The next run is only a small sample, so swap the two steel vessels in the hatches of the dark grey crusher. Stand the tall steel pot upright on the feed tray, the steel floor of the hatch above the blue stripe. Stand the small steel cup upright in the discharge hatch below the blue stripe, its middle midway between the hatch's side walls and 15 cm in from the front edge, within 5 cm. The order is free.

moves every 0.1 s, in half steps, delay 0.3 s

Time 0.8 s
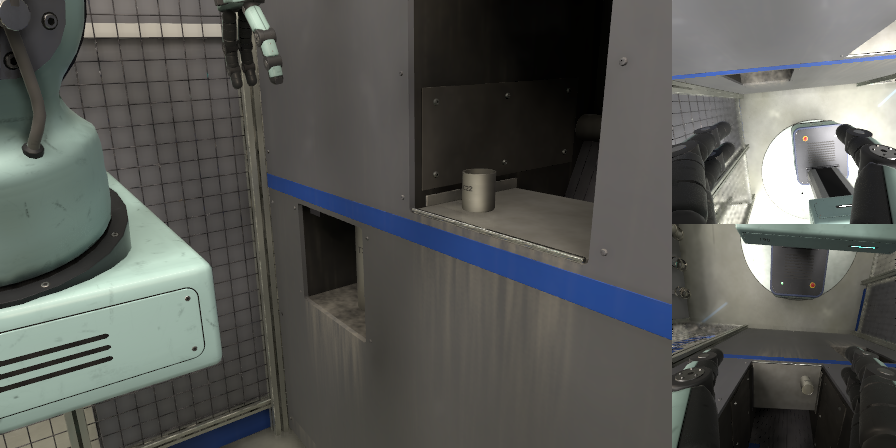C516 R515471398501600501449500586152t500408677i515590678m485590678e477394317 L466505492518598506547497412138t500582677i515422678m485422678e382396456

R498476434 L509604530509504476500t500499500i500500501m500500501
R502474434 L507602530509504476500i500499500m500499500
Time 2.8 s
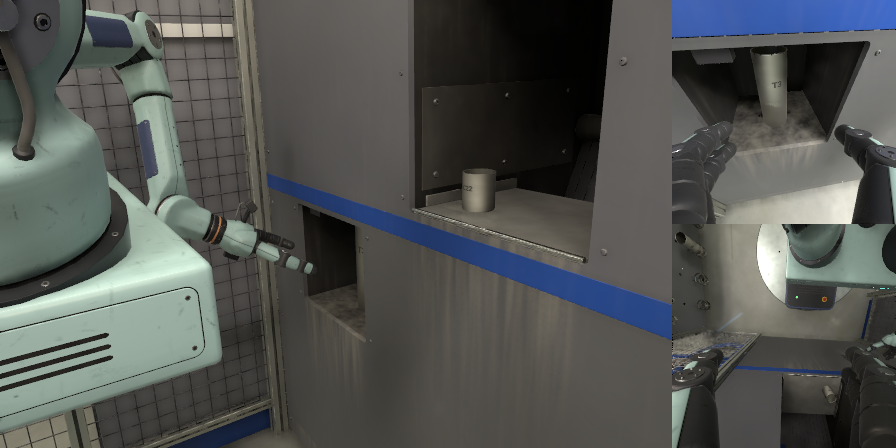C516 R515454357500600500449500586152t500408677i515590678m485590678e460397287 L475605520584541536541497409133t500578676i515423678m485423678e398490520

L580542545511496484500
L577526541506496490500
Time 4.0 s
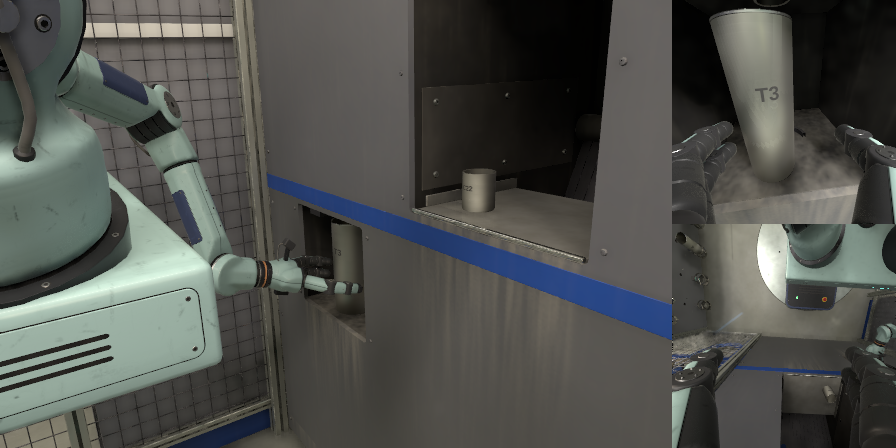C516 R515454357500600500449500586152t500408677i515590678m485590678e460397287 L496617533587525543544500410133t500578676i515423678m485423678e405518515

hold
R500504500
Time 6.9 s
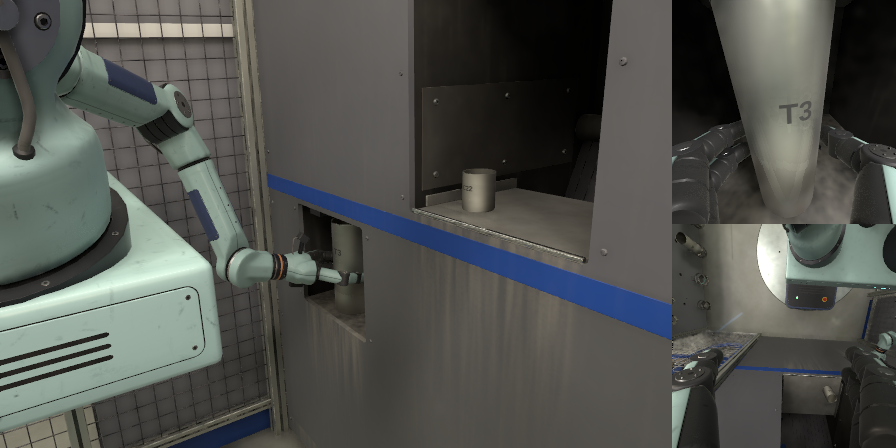C516 R515454357500600500449500586152t500408677i515590678m485590678e460397287 L503617544587524543544499410082t500553677i515449678m485449678e411518514

Lt500488498i500509499m500509499
Lt500480497i500517498m500518498
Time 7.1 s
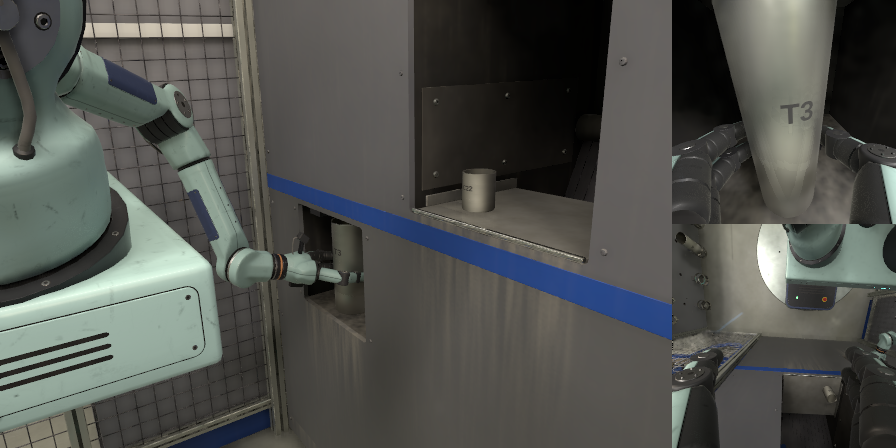C516 R515454357500600500449500586152t500408677i515590678m485590678e460397287 L503617544587524543544500410081t500553677i515450678m485449678e411518514

L500502500t500478496i500519497m500519497
L500496500t500476496i500521497m500522497
L500490500
L500484500
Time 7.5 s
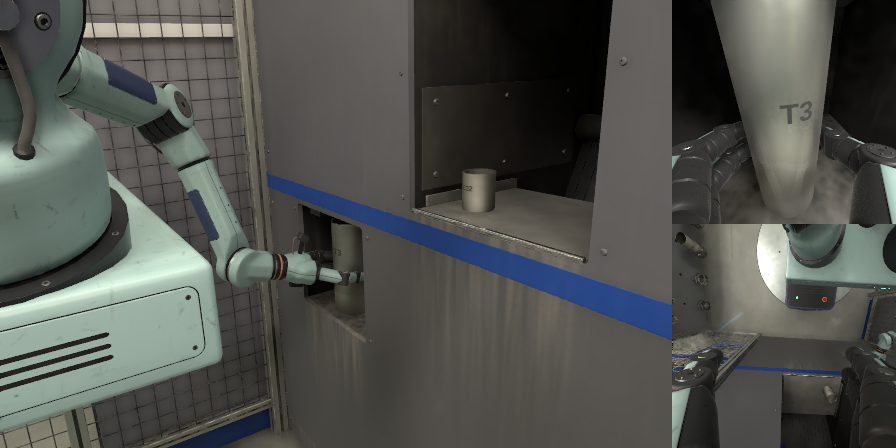C516 R515454357500600500449500586152t500408677i515590678m485590678e460397287 L503617544587524543544500410077t500550677i515451678m485450678e411518514

L500482500m500521497
L500488500
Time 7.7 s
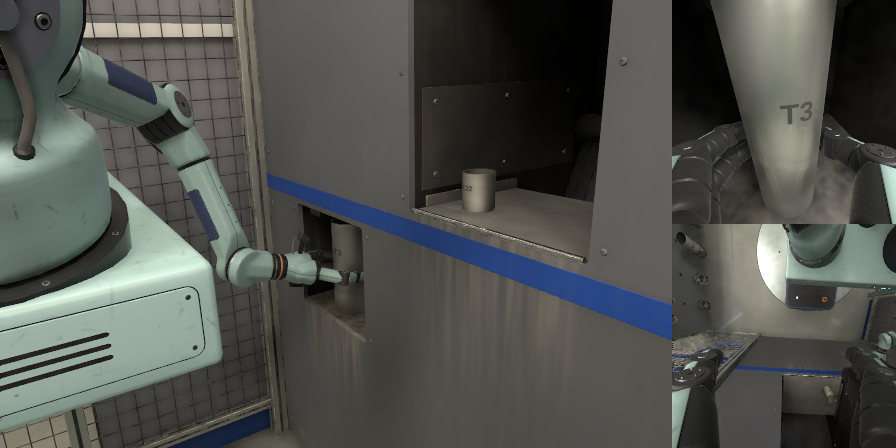C516 R515454357500600500449500586152t500408677i515590678m485590678e460397287 L503616544587525543544499410077t500550676i515452678m485451678e411517514

L500492500
hold
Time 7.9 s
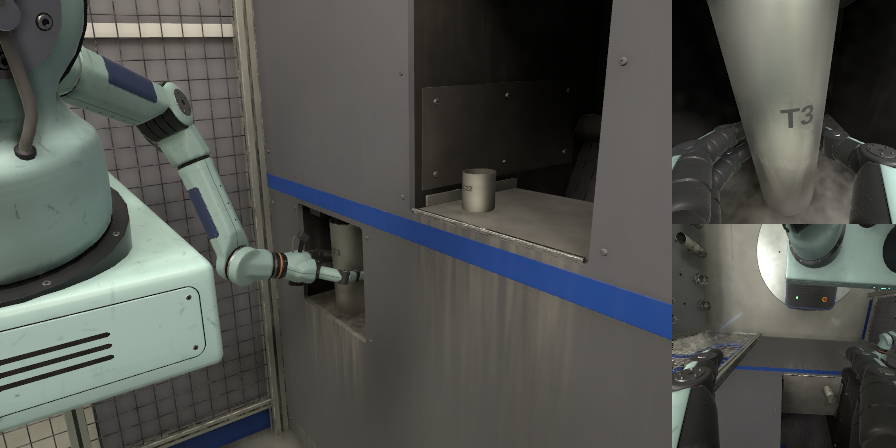C516 R515454357500600500449500586152t500408677i515590678m485590678e460397287 L503615544587525543544499410077t500550676i515452678m485451678e411516515

hold
hold
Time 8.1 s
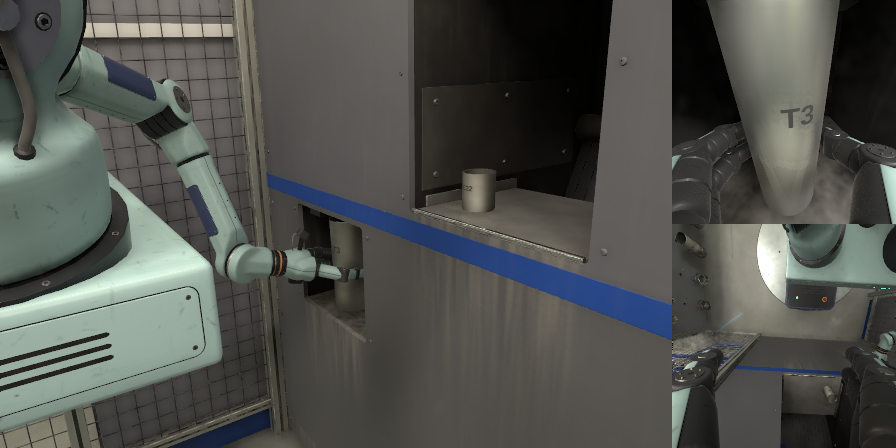C516 R515454357500600500449500586152t500408677i515590678m485590678e460397287 L503614544587524543544499410077t500550676i515452678m485451678e411515515

L486498491
L471498479
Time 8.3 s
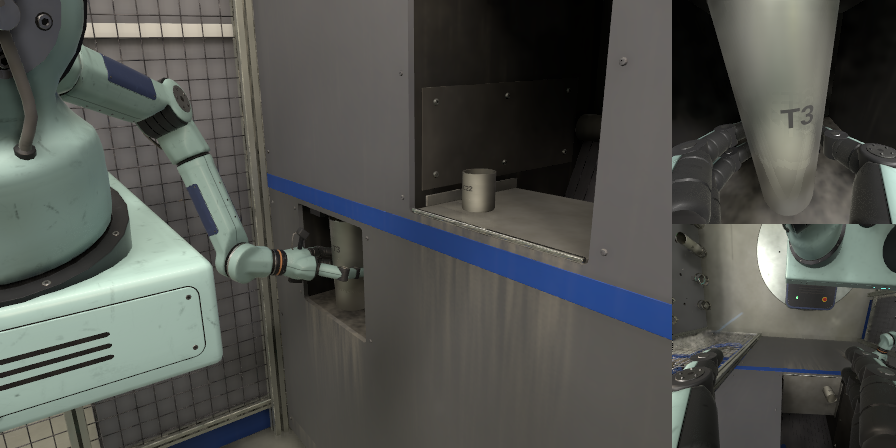C516 R515454357500600500449500586152t500408677i515590678m485590678e460397287 L503614544587524543544499410077t500550676i515452678m485451678e411515515

L449498462
L434498448
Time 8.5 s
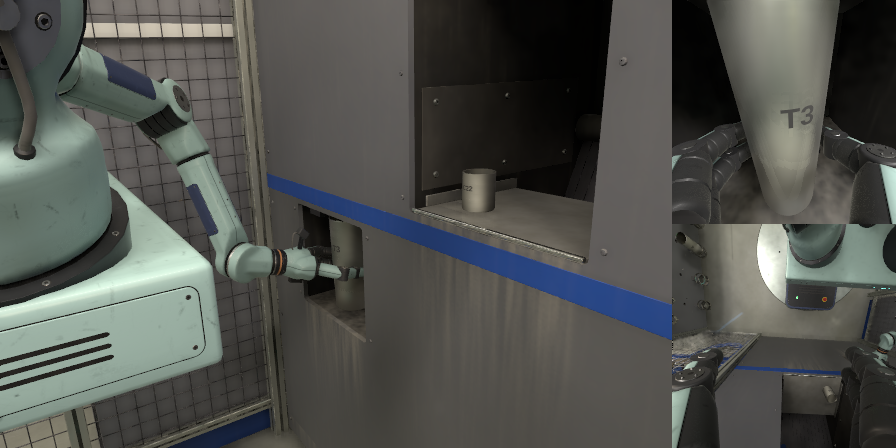C516 R515454357500600500449500586152t500408677i515590678m485590678e460397287 L503614544587524543544499410077t500550676i515452678m485451678e410515515

L420498437
L414496433e442496508
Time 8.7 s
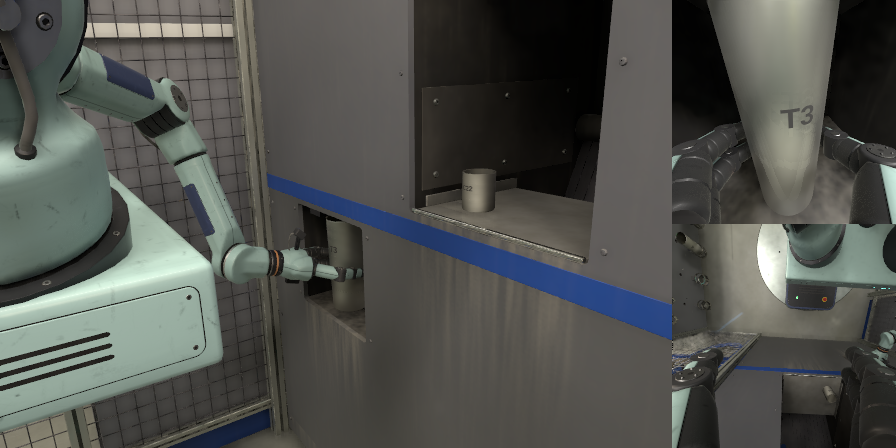C516 R515454357500600500449500586152t500408677i515590678m485590678e460397287 L497614540587525543544499410077t500550676i515452678m485451678e407515516

L410496433
L415496429502504500500
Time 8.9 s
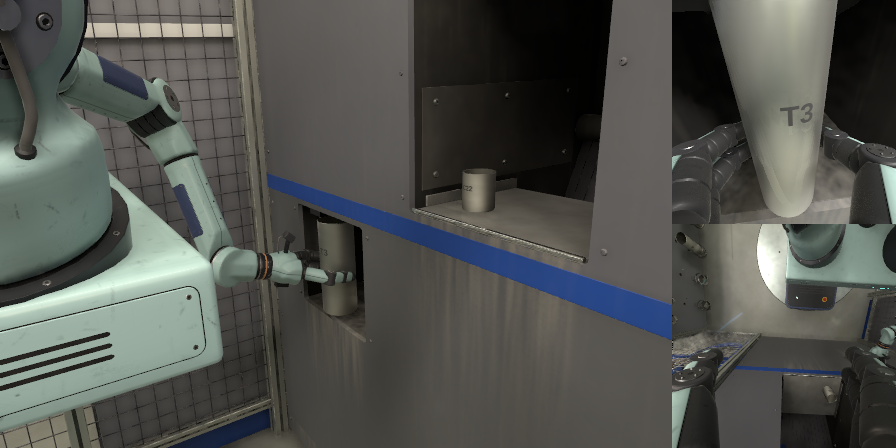C516 R515454357500600500449500586152t500408677i515590678m485590678e460397287 L491614535587525543545499411077t500550676i515452678m485451678e400515517

L435486422500508500500
L461470415500514498500
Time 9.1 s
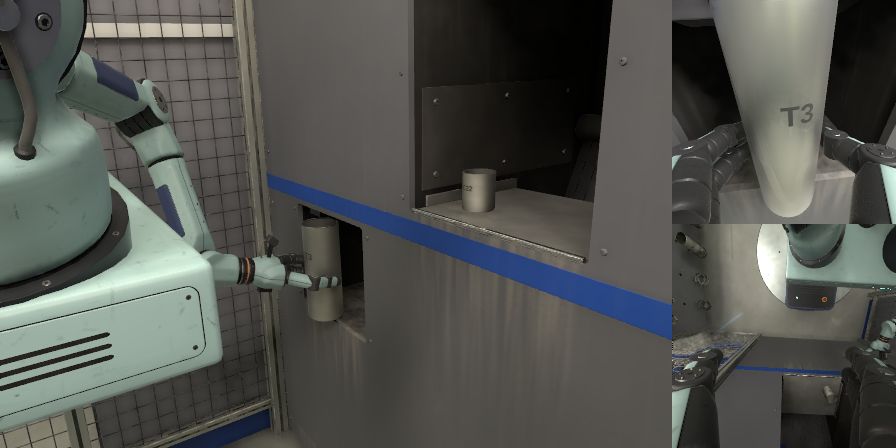C516 R515454357500600500449500586152t500408677i515590678m485590678e460397287 L480613526587525543545500411076t500550676i515452678m485451678e394515517

L501452416500522498500e512460508
L533440421500526500500
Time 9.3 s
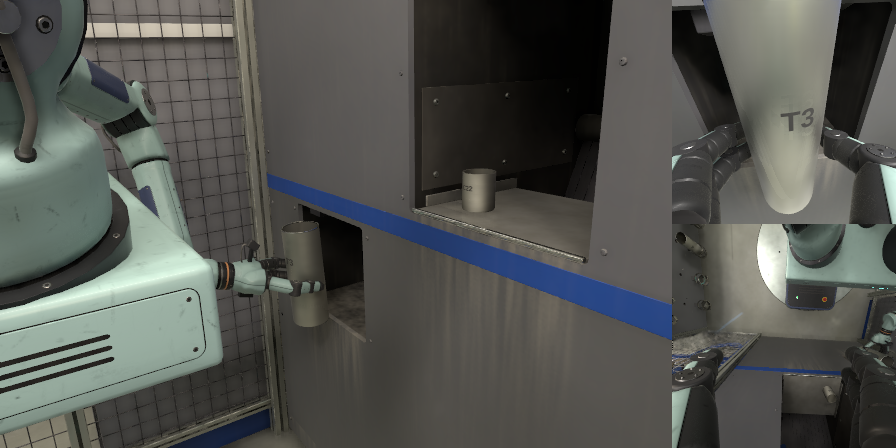C516 R515454357500600500449500586152t500408677i515590678m485590678e461397287 L473613521587525542543500410076t500550676i515452678m485451678e388515518

L553436424500528500500
L555436426500528500500
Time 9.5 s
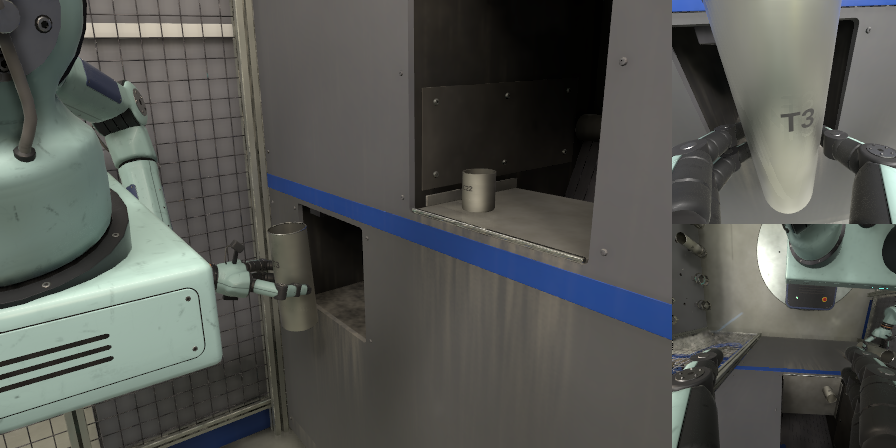C516 R515454357500600500449500586152t500408677i515590678m485590678e461397287 L471607509590524535536500407076t500550676i515452678m485451678e388512518

L555434426500528498500
L553434428500528498500e560430500
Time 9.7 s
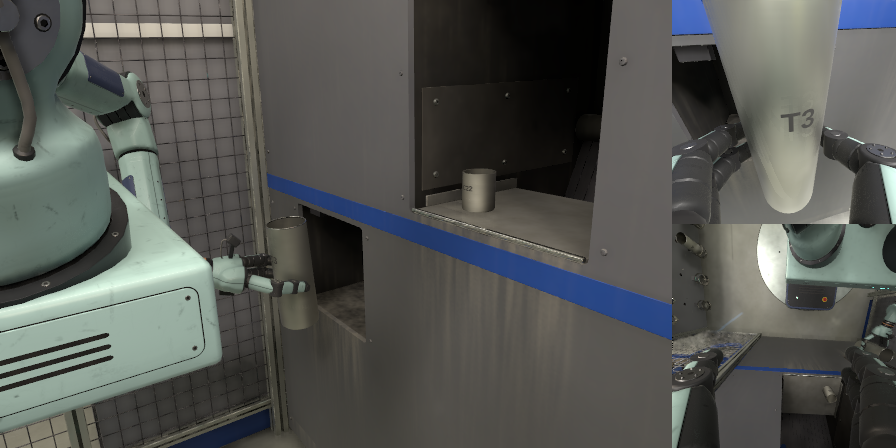C516 R515454357500600500449500586152t500408677i515590678m485590678e460397287 L475602503592525529530500405076t500550676i515452678m485451678e393506519

L553434428500528500500
L553434428500526500500
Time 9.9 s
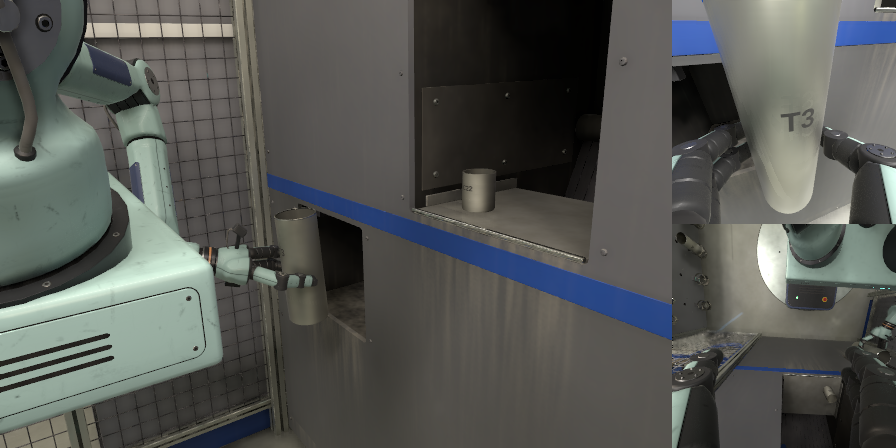C516 R515454357500600500449500586152t500408677i515590678m485590678e460397287 L482594493595524517518500402076t500550676i515452678m485451678e399500520

L553434428500524500500
L553432428500524500500e557426482
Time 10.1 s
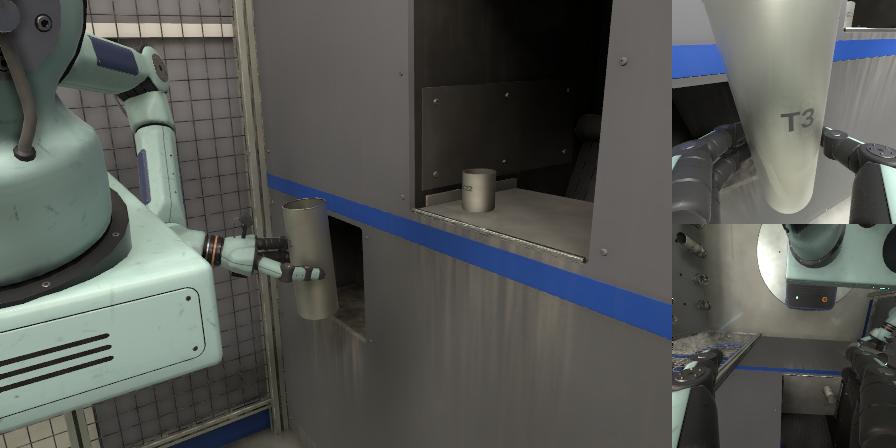C516 R515454357500600500449500586152t500408677i515590678m485590678e460397287 L488587486597524508508500400076t500550676i515452678m485451678e405493519

L553430430500522500500e557422478
L553432428498520500500e551428476
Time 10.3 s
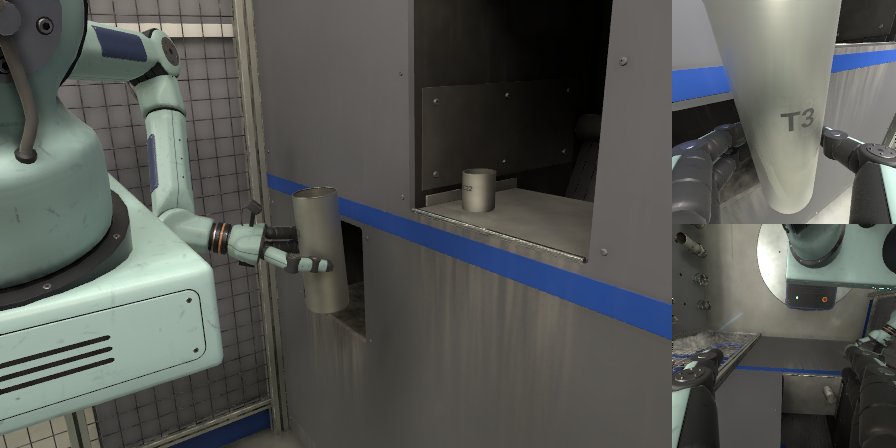C516 R515454357500600500449500586152t500408677i515590678m485590678e460397287 L493580478597525499499500400076t500550676i515452678m485451678e411487518

L551432430498516500500e545432474
L551430430500516498500e545432470
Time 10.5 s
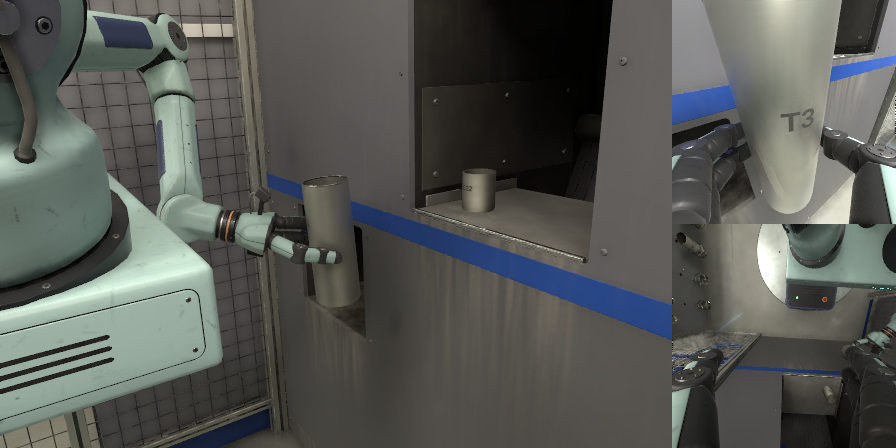C516 R515454357500600500449500586152t500408677i515590678m485590678e460397287 L499573470597525492491500400076t500550676i515452678m485451678e417479516

L549428430500514498500e541430468
L549426428500512500500e539430461
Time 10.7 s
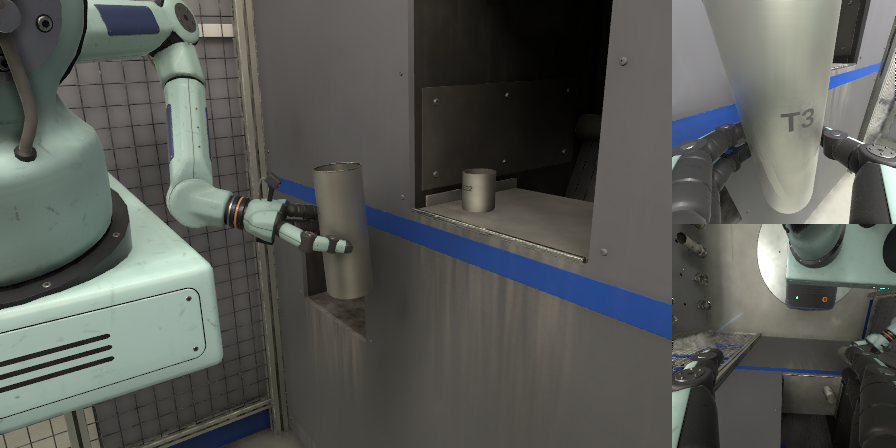C516 R515454357500600500449500586152t500408677i515590678m485590678e460397287 L504566462596525486485499401076t500550676i515452678m485451678e422473514

L547428430500508500500e537430461
L549426430500508500500e536430455
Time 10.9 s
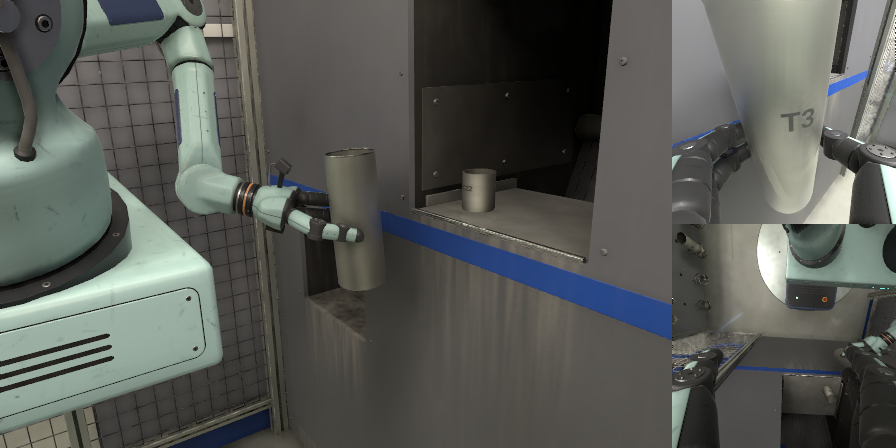C516 R515454357500600500449500586152t500408677i515590678m485590678e460397287 L510558455595524481480500402076t500550676i515452678m485451678e427467510

L549426432500506500500e532432453
L547426430e532432449
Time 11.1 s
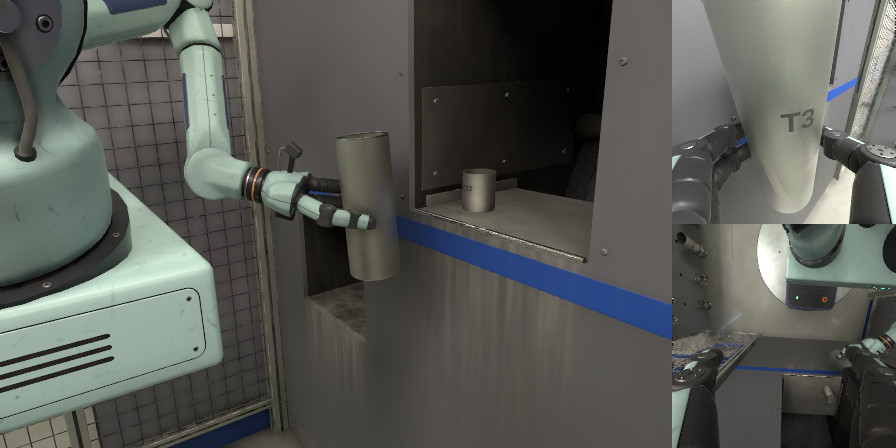C516 R515454357500600500449500586152t500408677i515590678m485590678e460397287 L513553449595524478478500403076t500550676i515452678m485451678e432460506

L547426432500502500500e528432447
L552426434e526434443
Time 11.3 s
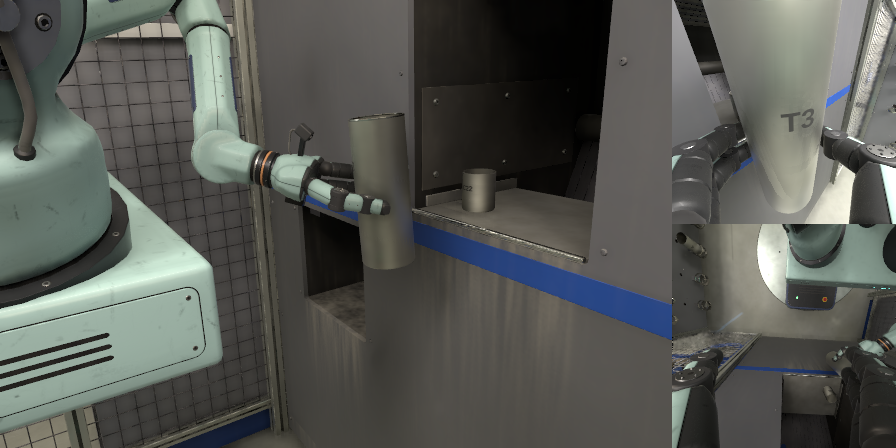C516 R515454357500600500449500586152t500408677i515590678m485590678e460397287 L519545441594525476475500403076t500550676i515452678m485451678e435453502

L566436444500494498500e536444439
L582450459500484500500
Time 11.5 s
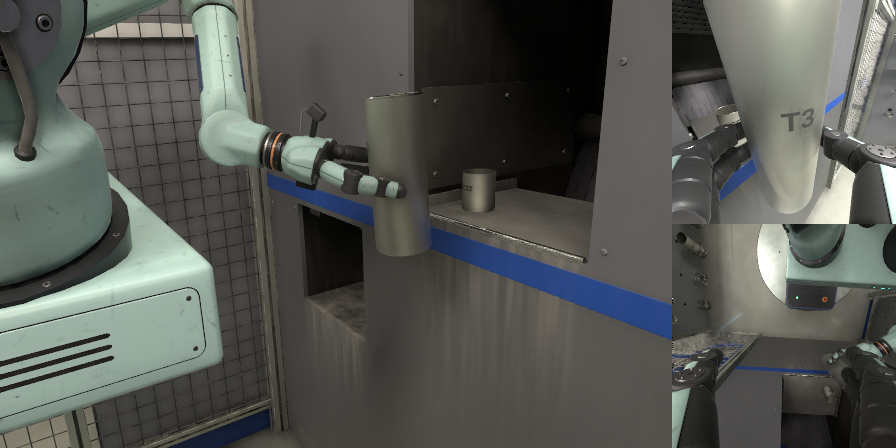C516 R515454357500600500449500586152t500408677i515590678m485590678e460397287 L524538434594525475475500403076t500550676i515452678m485451678e439447497

L597470484500474500500
L604486504500468500500
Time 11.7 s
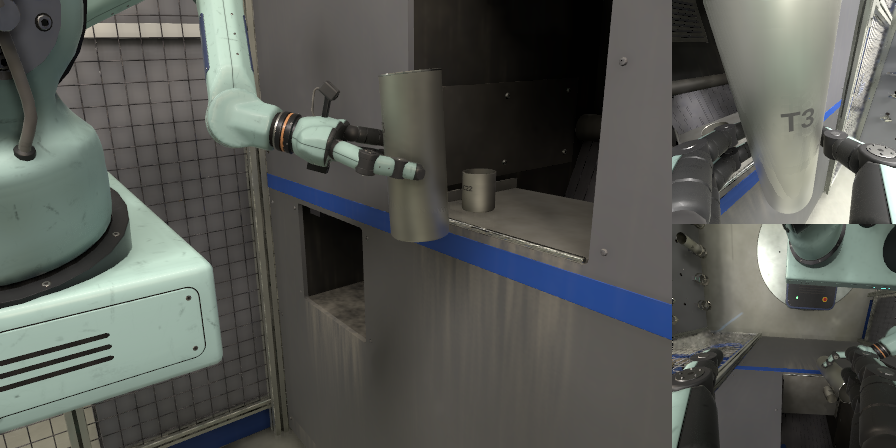C516 R515454357500600500449500586152t500408677i515590678m485590678e460397287 L530530427594525475475500403076t500550676i515452678m485451678e443442491

L605500518500462500500
L603506522502460500500
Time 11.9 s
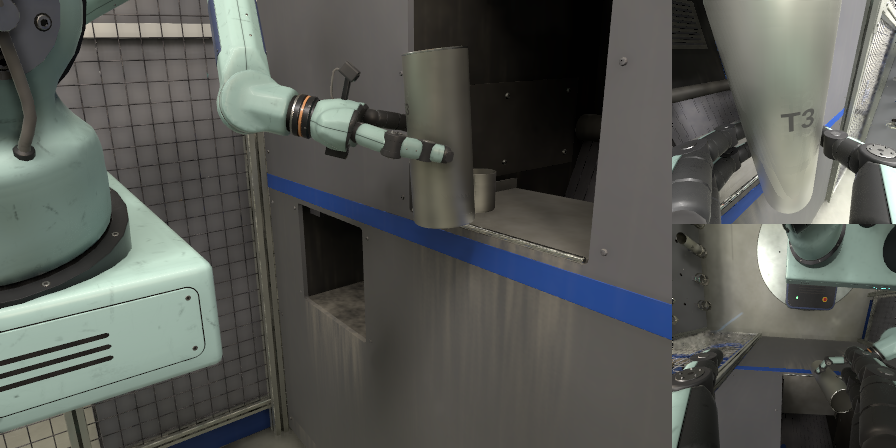C516 R515454357500600500449500586152t500408677i515590678m485590678e460397287 L539525424595525482481500402076t500550676i515452678m485451678e449440484

L603508522502460500500
L601506524500462500500
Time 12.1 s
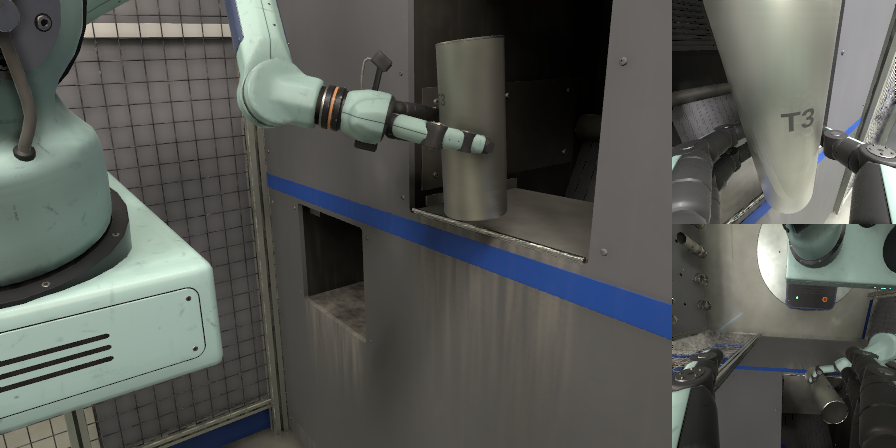C516 R515454357500600500449500586152t500408677i515590678m485590678e460397287 L550525425597525494494499400076t500550676i515452678m485451678e456442479

L591506523500466500500
L577506521500470500500
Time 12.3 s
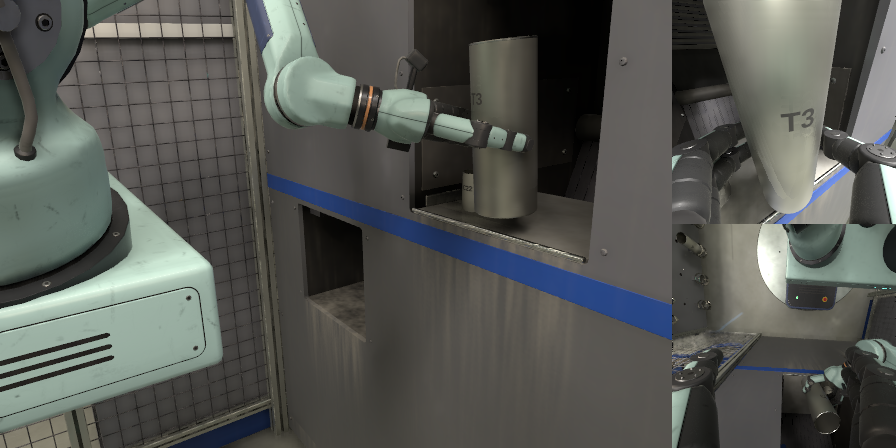C516 R515454357500600500449500586152t500408677i515590678m485590678e460397287 L561526427596525508508500400076t500550676i515452678m485451678e464446472

L556510514500478500500
L534514511500486500500
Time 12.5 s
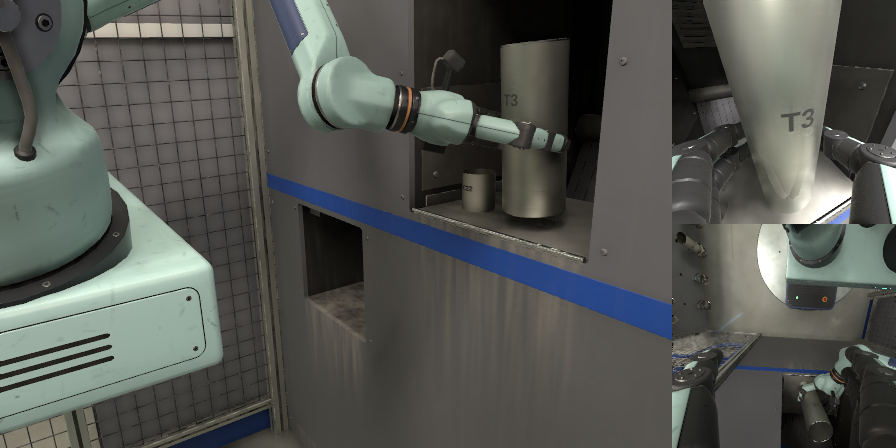C516 R515454357500600500449500586152t500408677i515590678m485590678e460397287 L574527430594525523524499403076t500550676i515452678m485451678e469449466

L516520509502492500500
R498502500 L508524506
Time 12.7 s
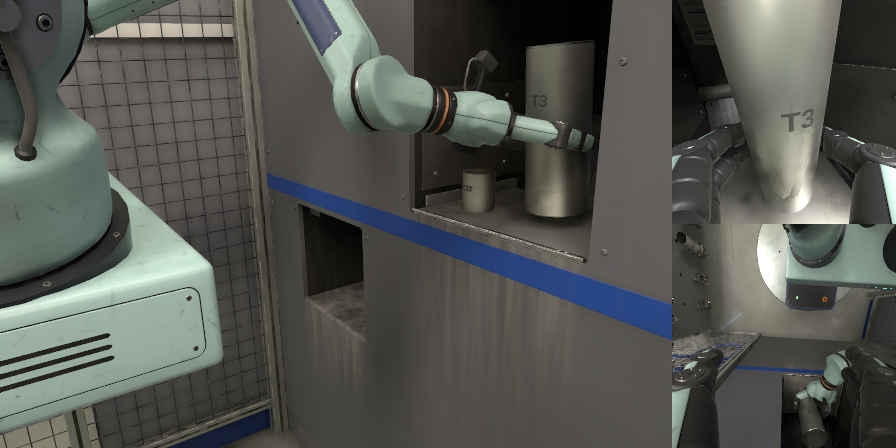C516 R515454357500600500449500586152t500408677i515590678m485590678e460397287 L580527432592526529530499405076t500550676i515452678m485451678e473452461

L502526502
L500520502
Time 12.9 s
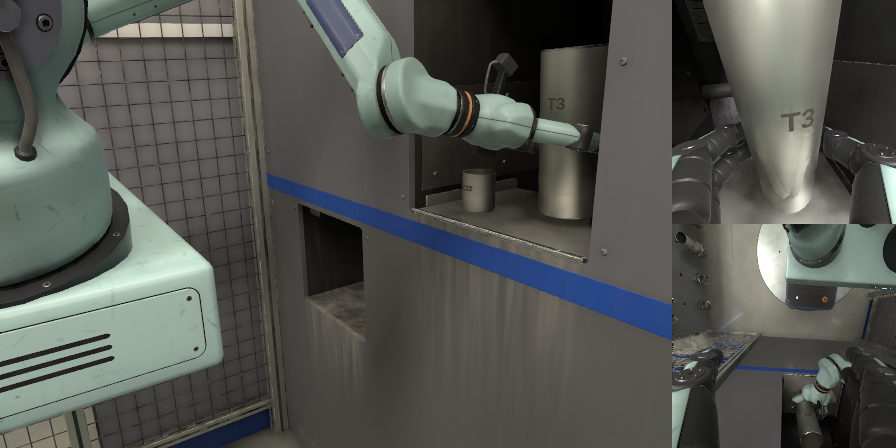C516 R515454356500600500449500586152t500408677i515590678m485590678e460397287 L583529432591526533534499406076t500550676i515452678m485451678e475455459

L498512502
L496510500
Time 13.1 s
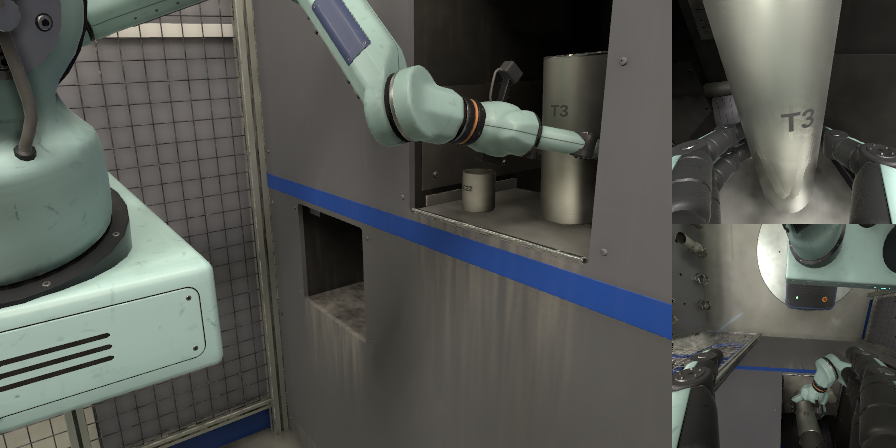C516 R515454356500600500449500586152t500408677i515590678m485590678e460397287 L583533433591526534535500406076t500550676i515452678m485451678e476457459

hold
hold
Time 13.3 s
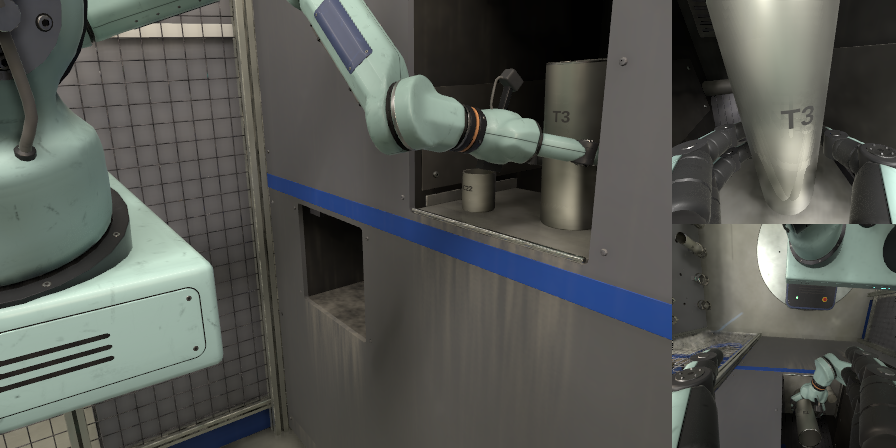C516 R515454356500600500449500586152t500408677i515590678m485590678e460397287 L584533433591525534535500406076t500550676i515452678m485451678e477458459

L496510500t500488499i500510499m500510499
Lt500501500i500501500m500501500
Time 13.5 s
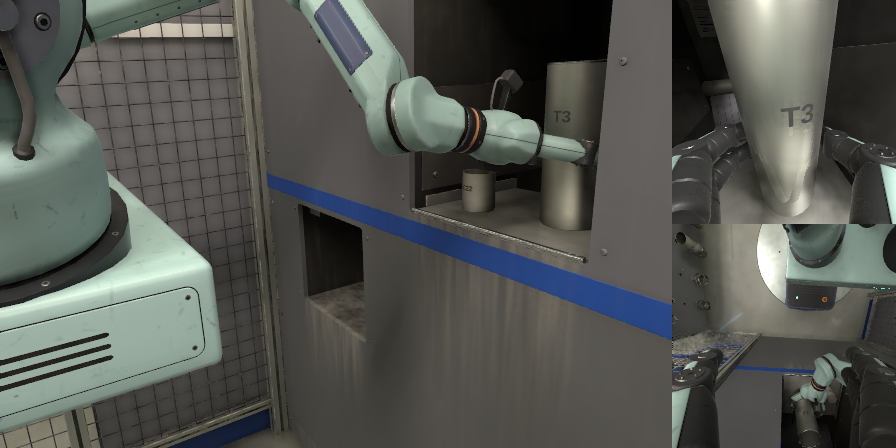C516 R515454356500600500449500586152t500408677i515590678m485590678e460397287 L584533433591525534535500406076t500550676i515452678m485451678e477458459

Li500499500m500499500
L496508500
Lt500499500i500499500m500499500
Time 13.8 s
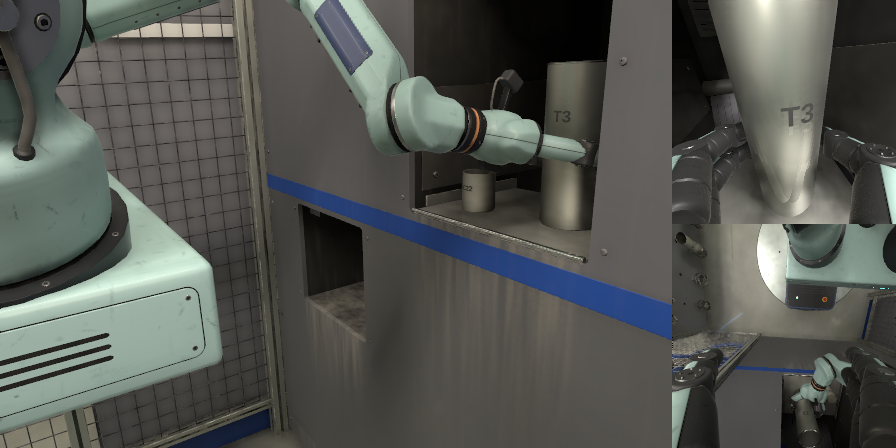C516 R515454356500600500449500586152t500408677i515590678m485590678e460397287 L584533433591525534535500406077t500551677i515452678m485451678e477458459

L498502500t500501500m500499500
Lt500504500i500495500m500495500
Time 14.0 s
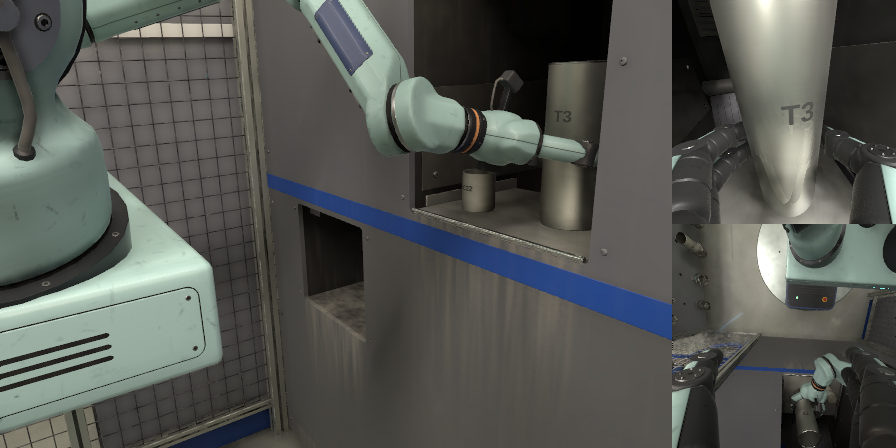C516 R515454356500600500449500586152t500408677i515590678m485590678e460397287 L584534433591525534535500406080t500553677i515450678m485450678e477458459

Lt500509500i500490500m500492500
Lt500511500i500488500m500490500
Lt500508500m500492500
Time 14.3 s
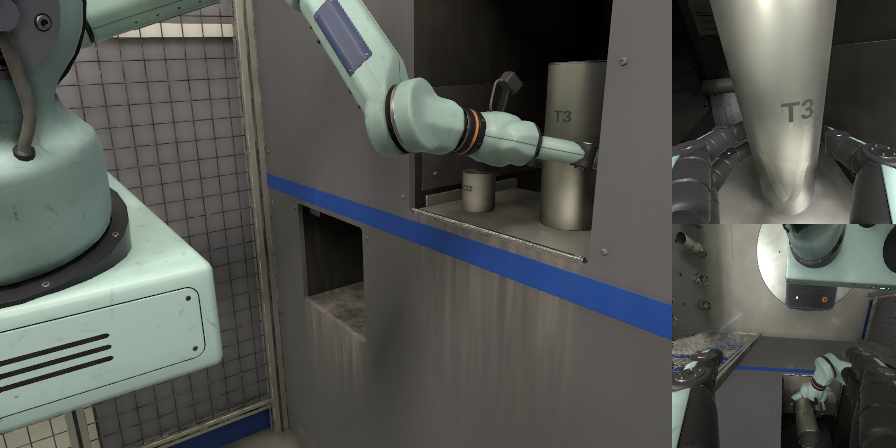C516 R515454356500600500449500586152t500408677i515590678m485590678e460397287 L583534433591526534535500406082t500554677i515449678m485449678e477458459

Lt500503500
Li500499500
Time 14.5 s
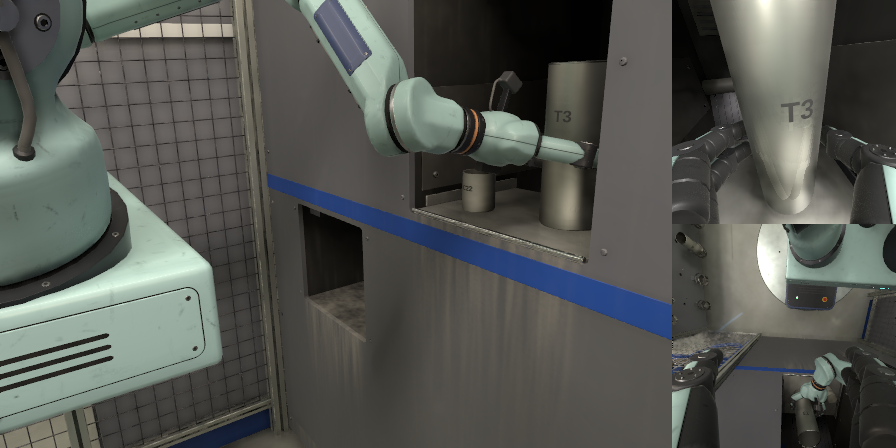C516 R515454356500600500449500586152t500408677i515590678m485590678e460397287 L583534433591526534535500406093t500559677i515443678m485444678e477458459

L492502498500496500500
L478502491500492500500
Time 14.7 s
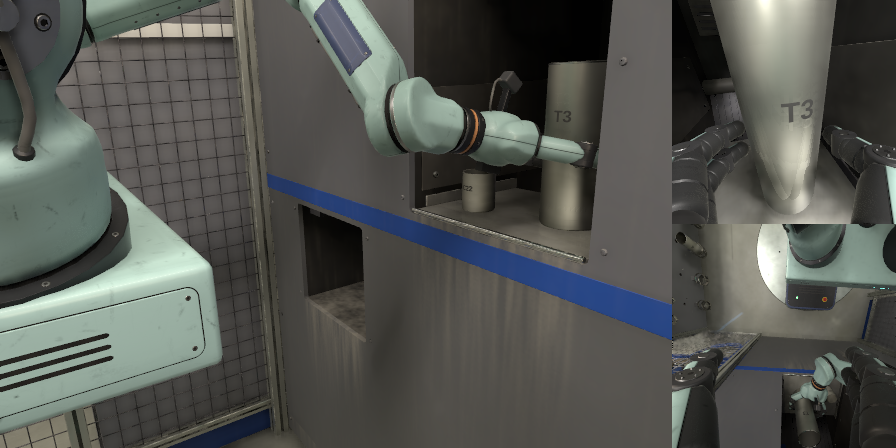C516 R515454356500600500449500586152t500408677i515590678m485590678e460397287 L583534433591526534535500406104t500564677i515438678m485439678e477458459

L457502482500484500500
L433502473500476500500
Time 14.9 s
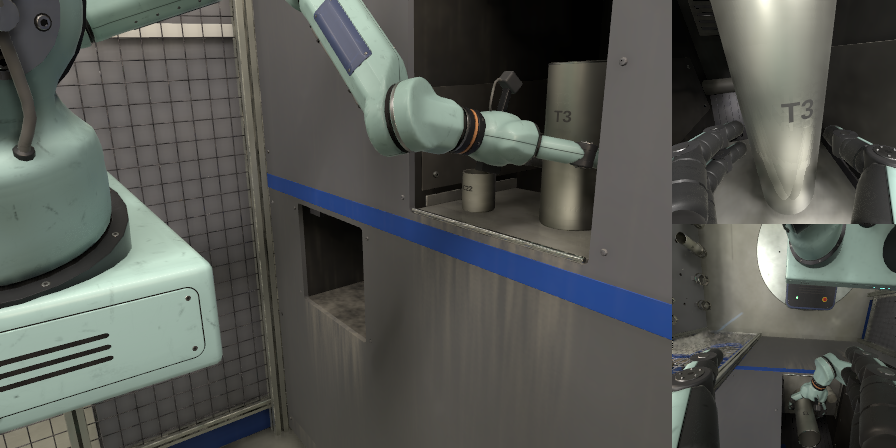C516 R515454356500600500449500586152t500408677i515590678m485590678e460397287 L583534433590526534535500406104t500564677i515438678m485438678e477458459

L417504473500470500500
L409506481500466502500
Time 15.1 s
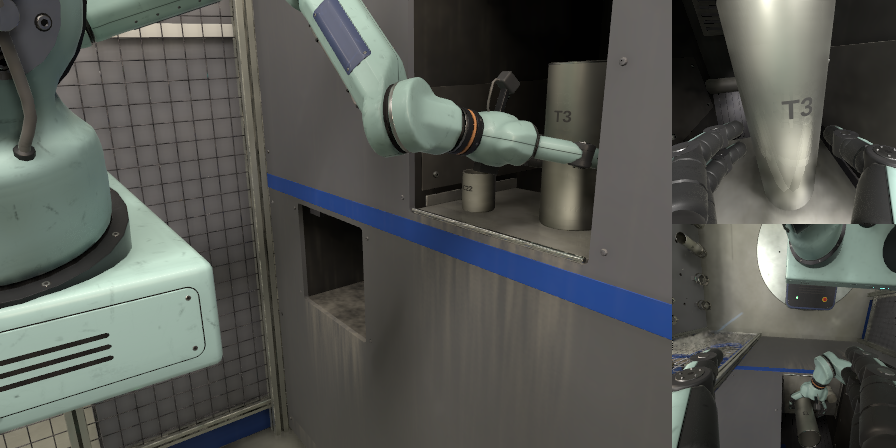C516 R515454356500600500449500586152t500408677i515590678m485590678e460397287 L578534431588526539540500409104t500564677i515438678m485438678e477457457

L412514505496462506500
L421522533492462510500
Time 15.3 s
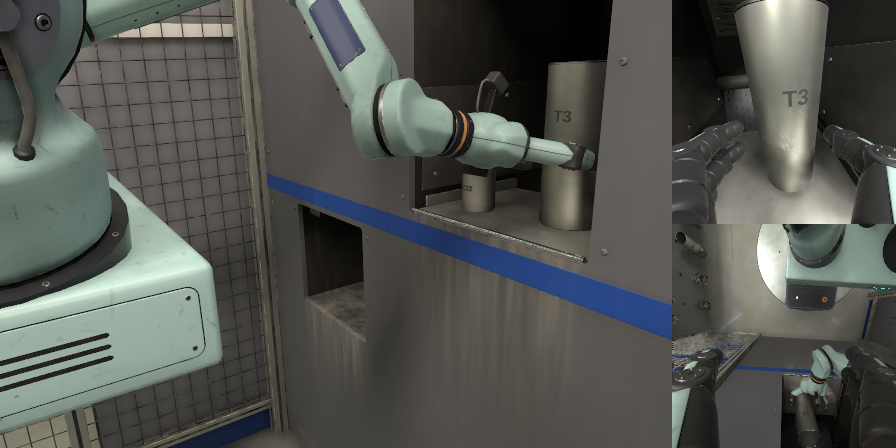C516 R515454356500600500449500586152t500408677i515590678m485590678e460397287 L572534429585526545547500412104t500564677i515438678m485438678e479457453

L434526556491464514500
L446526564489468514500e487486518
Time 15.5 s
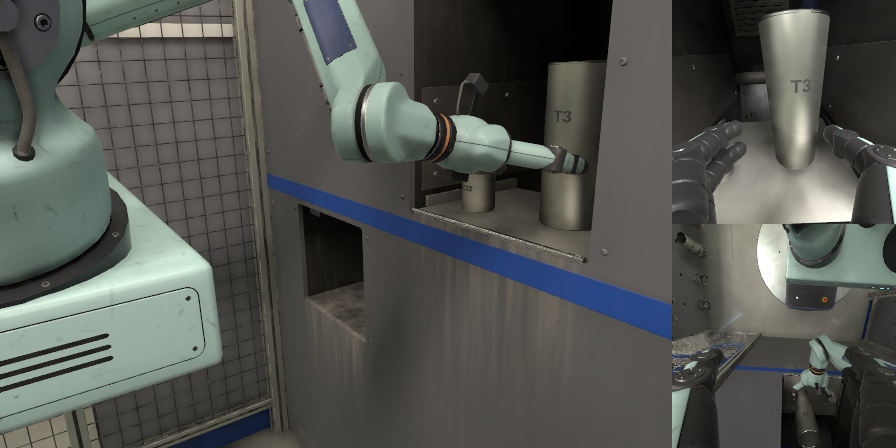C516 R515454356500600500449500586152t500408677i515590678m485590678e460397287 L562534428579527554557500418104t500564677i515438678m485438678e480456448

L458524554490476510500e487492526
L472520541494482508500e491494520
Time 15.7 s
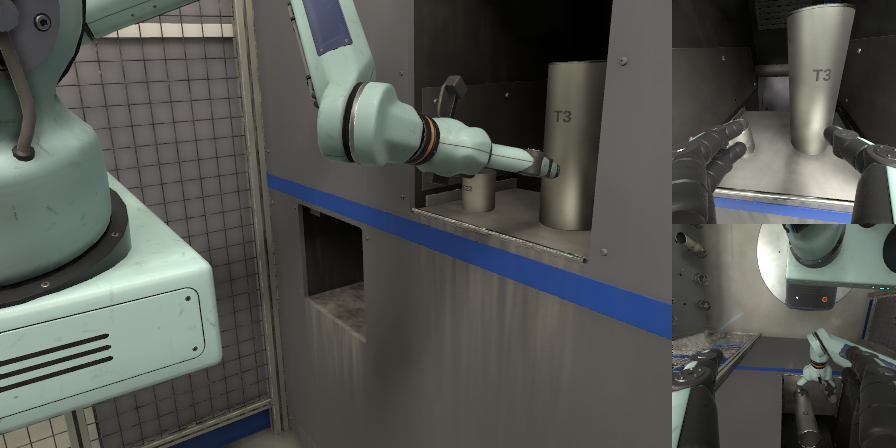C516 R515454356500600500449500586152t500408677i515590678m485590678e460397287 L554537433571532563567499425104t500564677i515438678m485438678e479454448

L485510523496490504500
L494506510498494502500
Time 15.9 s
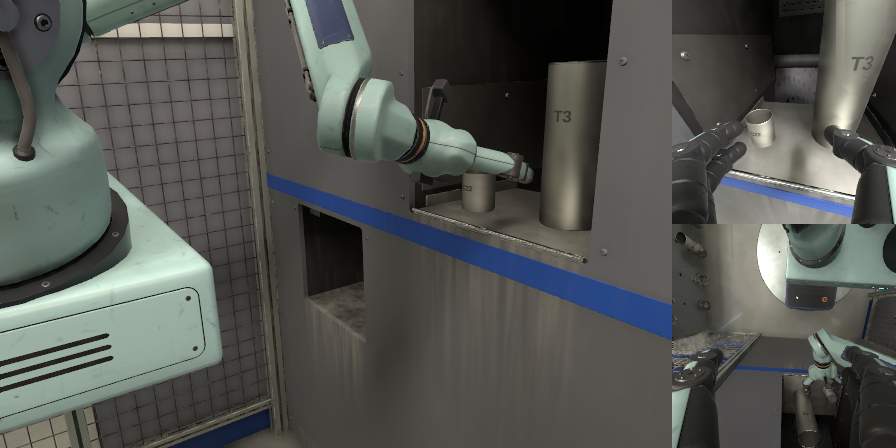C516 R515454356500600500449500586152t500408677i515590678m485590678e460397287 L549539439562537569574500433104t500564677i515438678m485438678e478453451

hold
hold
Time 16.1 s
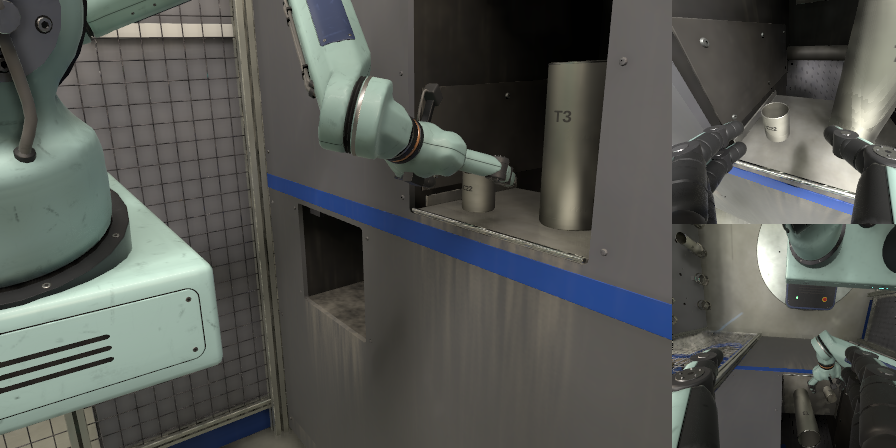C516 R515454357500600500449500586152t500408677i515590678m485590678e460397287 L546541443558540571577500437104t500564677i515438678m485438678e478453452

hold
L510508512t500496500i500503500m500504500
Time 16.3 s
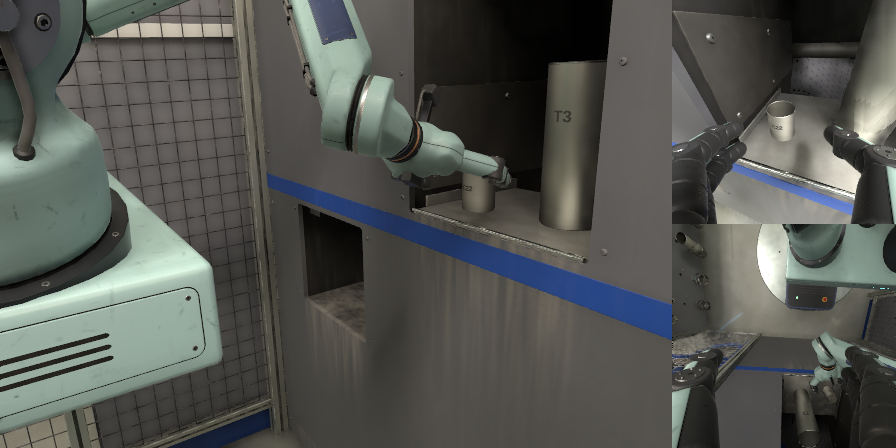C516 R515454356500600500449500586152t500408677i515590678m485590678e460397287 L546541444557541571578500438104t500564677i515438678m485438678e478453452

L519514527500496500500t500492500i500506500m500508500
L527520541500494500500t500489500i500509500m500510500
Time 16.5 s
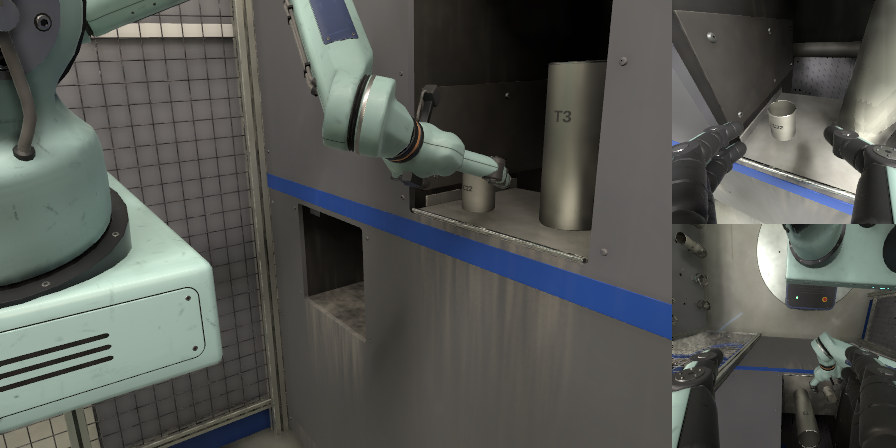C516 R515454356500600500449500586152t500408677i515590678m485590678e460397287 L546541444557541571578500438104t500564677i515438678m485438678e478453452

L532524545500494500500t500491500i500511500m500511500e501526522
L534526547500494500500t500494500i500505500m500505500e501530524
